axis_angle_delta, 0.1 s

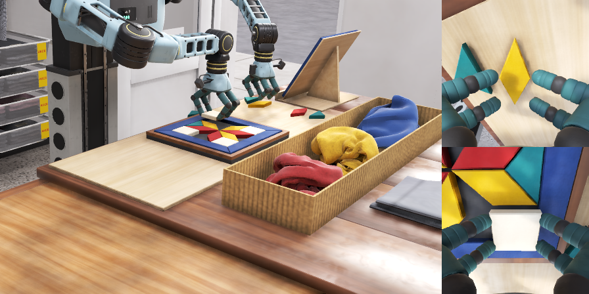R 365 79 44, 1 0 -100, -100 -1 -1, 49, tips 19 -32 117, 19 33 117, -19 32 117, -19 -32 117. L 334 371 30, 0 -1 -100, 94 -33 0, 33, tips 19 24 110, 19 -25 110, -19 -25 109, -19 24 109. Base. Camera 1428 -1368 594, -55 77 -34, 80 60 5

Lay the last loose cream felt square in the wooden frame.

right position: 0.0 0.0 -0.2; rotation: 0.12 0.98 0.18 2.8; gripper: 3.4; thumb: 0.0 0.6 -0.2; index: 0.0 -1.1 -0.3; middle: 0.0 -1.0 -0.3; ring: 0.0 1.0 -0.3
left position: 0.0 0.0 -0.5; gripper: 3.3; thumb: 0.0 0.0 0.0; index: 0.0 0.0 0.0; middle: 0.0 0.1 0.0; ring: 0.0 -0.1 0.0
base: 0.0 0.0 0.0
